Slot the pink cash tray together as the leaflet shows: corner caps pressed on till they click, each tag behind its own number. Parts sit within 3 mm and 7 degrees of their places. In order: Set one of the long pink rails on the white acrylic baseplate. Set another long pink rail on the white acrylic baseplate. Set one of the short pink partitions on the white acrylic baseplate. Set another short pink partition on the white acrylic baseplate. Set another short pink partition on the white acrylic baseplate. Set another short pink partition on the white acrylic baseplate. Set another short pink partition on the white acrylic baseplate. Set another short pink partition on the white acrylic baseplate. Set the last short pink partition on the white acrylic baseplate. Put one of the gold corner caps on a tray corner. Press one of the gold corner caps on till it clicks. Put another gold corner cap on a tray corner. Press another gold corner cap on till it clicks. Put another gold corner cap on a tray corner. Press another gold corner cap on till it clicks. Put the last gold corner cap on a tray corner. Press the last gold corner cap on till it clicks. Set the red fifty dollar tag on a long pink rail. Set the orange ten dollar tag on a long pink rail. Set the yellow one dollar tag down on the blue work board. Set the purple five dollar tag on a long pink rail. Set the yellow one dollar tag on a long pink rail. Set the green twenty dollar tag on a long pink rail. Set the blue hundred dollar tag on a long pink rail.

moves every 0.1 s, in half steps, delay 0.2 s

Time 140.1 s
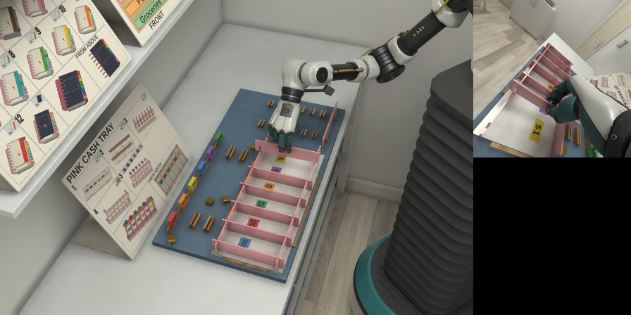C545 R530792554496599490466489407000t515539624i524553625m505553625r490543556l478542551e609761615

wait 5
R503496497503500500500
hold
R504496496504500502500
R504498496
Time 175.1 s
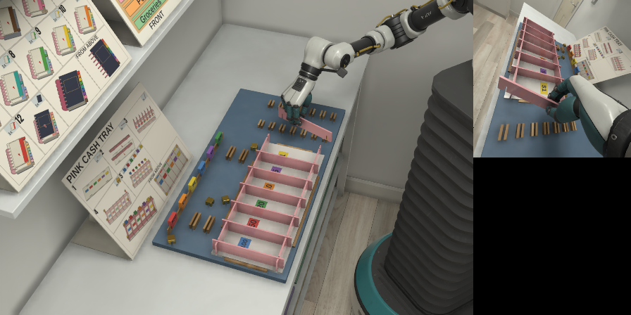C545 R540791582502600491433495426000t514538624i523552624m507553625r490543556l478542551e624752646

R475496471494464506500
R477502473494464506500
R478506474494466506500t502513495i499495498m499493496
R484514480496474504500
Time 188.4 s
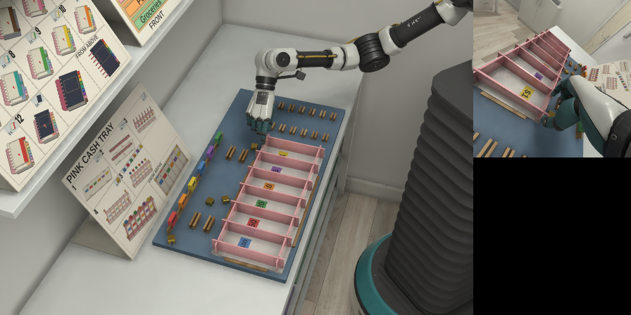C545 R514797575502600492472493404029t515517624i515579626m506543575r490541566l479539559e596750613

R483528502t500503500i500495500m500501500r500499500l500500501
R496530501m500500501
R503518500501500501500t500502500i500497500m500500501l500500501
R504502499t500509498i501490498m500500498r500501498l500500498
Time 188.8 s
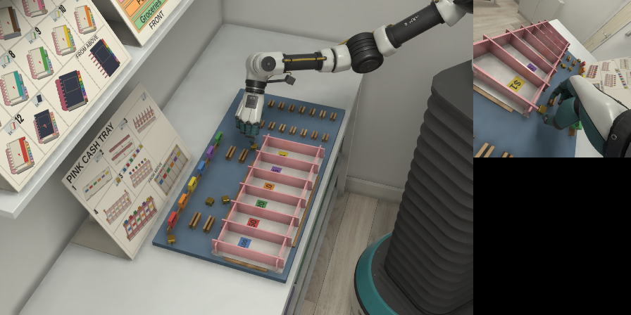C545 R507801576499600496473496404019t515523624i515571625m506544573r490540566l479539559e590745606

Rt500501500i499500500m500500499r500501500l501500500
Rm500500501
Ri499505501r500500501l500500501
Rt500498500i500502500
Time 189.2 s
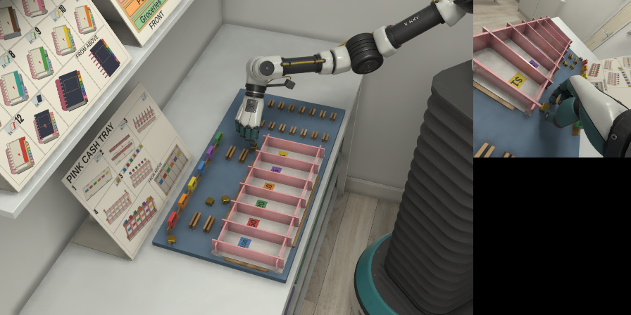C545 R507804576499600496473496404010t515528623i516564625m506544573r490540565l478539559e590745605

hold
Rt500499500
R504494499
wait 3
R503508500500498500500
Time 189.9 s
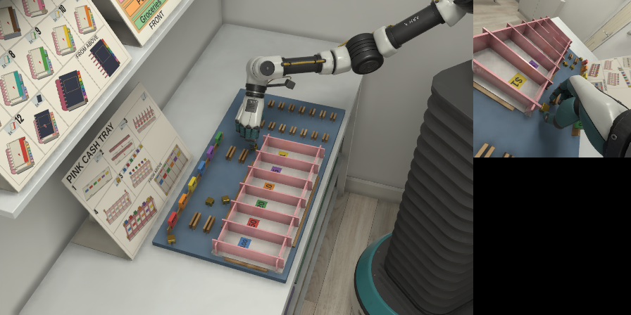C545 R507804576499600496473496404017t515524624i515569625m506544575r490540566l478539560e590745605

R503518500
R503520500501496499500
R503518500
R503508500
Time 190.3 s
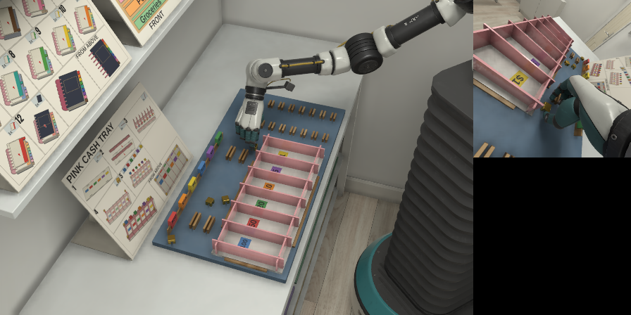C545 R507807576499600496474496404017t515524624i515569625m506544575r490540566l478539560e589745604

hold
hold
hold
hold
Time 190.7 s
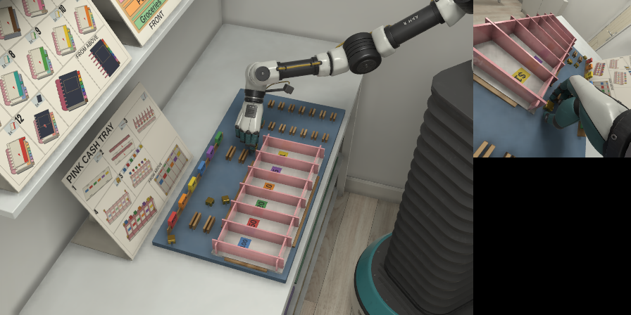C545 R507809576500600497475497403017t515524624i515569625m506544575r490540566l478539560e587743602

Rt500505500i500495500
hold
Ri500495500
Rt500504500i500495500
R504496499i500495500
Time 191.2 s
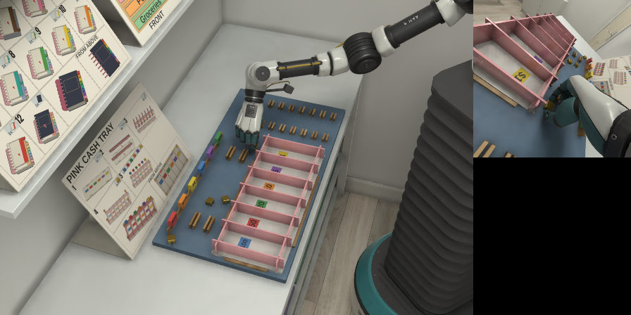C545 R507809576500600497475497403011t515528624i515565625m506543575r490540566l478539560e587743602

Rt500504500i501494500
Rt500502499i501496498m500500499
Rt500507498i501492497m500500497r500500498l501500498
Rt501513496i502488495r500500497
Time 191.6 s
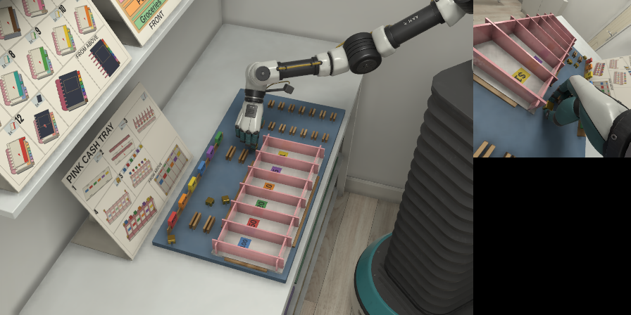C545 R507809576500600497475497403007t515530625i516562626m506543575r490540566l478539560e587743602

Rm500500497r500500497l501500497
Rm500500497r500500497
Ri501489497m500500497r500500497l501500498
Rm500500497r500500497l500500498
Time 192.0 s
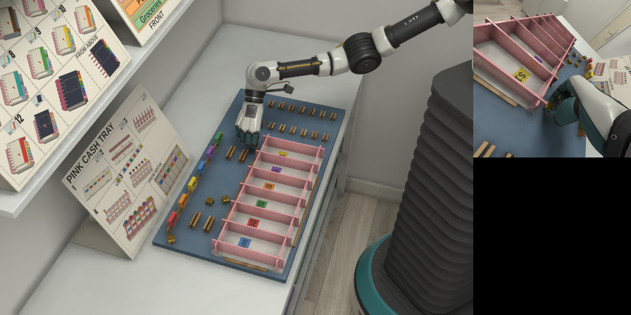C545 R507809576500600497475497403006t515530624i516560625m506544571r490540563l479539557e587743602

hold
Rm500500497r500501497l500500498
R503484500
R503462500m500500497r500501498l500501498
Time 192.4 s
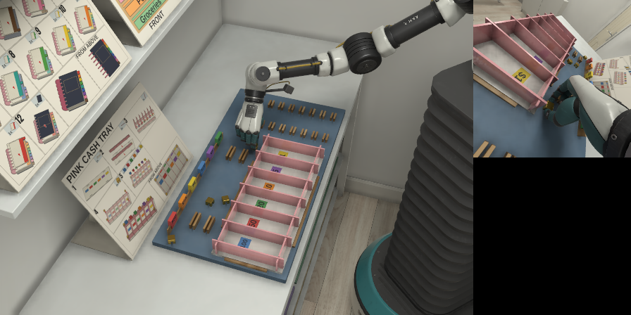C545 R507809576500600497475497403006t515531624i515561625m506544568r490540560l479539555e587743602

R509438497
R520418495m500501497r500501498l500501498
R540424490500502500500
R565454485500504500500
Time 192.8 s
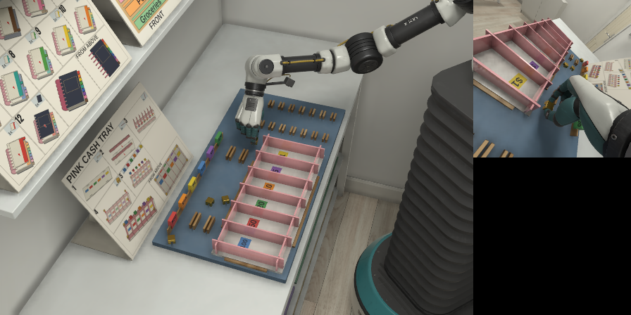C545 R507800576499600497475497403007t515531624i515561625m506544564r490541557l478540552e589745605

R587480478500506500500r499502499l500501499
R600492474500506500500
R604496470499506499500
R608498469499506499500
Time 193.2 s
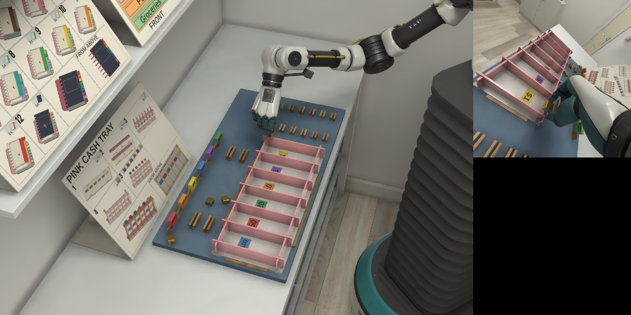C545 R522792572498600498472497404007t515531624i515561625m506545563r490543556l478541551e601753616

R607498470499506499500
R603502471499506499500
R593508475
R566516482500504500500
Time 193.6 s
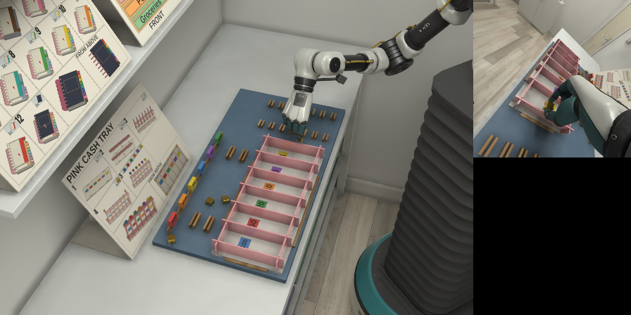C545 R544792566498600497467497406007t515531624i515561625m506545563r490543555l478542550e618761624

R536520488
R513514493
R503504497
hold
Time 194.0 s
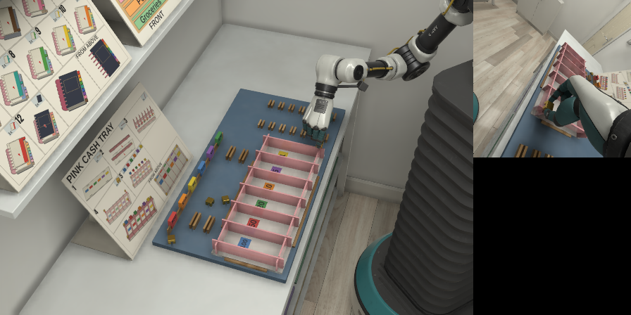C545 R556795563498600497465496407007t515531624i515561625m506545563r490543555l478542550e631766624

hold
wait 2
R500498497
hold
hold
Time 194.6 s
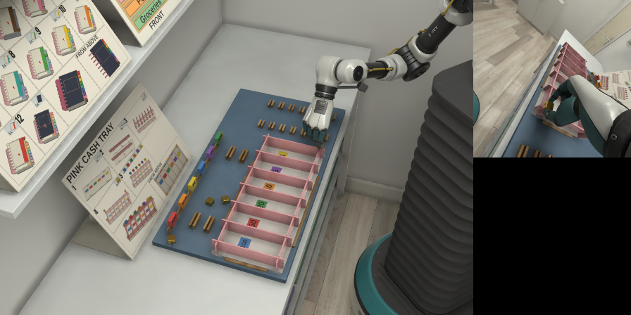C545 R556796563498600497465497406007t515531624i515561625m506545563r490543555l478542550e631767624

hold
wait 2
Rt502512496
hold
hold
